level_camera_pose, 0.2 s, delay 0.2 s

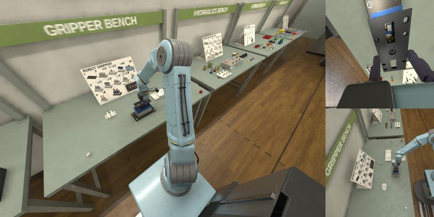R -123 544 563, 0 100 0, -61 0 79, 55. Base. Camera 664, 0 73 68, 100 0 0
R469636391500600500439500579055 B500500500

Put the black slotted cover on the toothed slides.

R468638390500600500439500579046
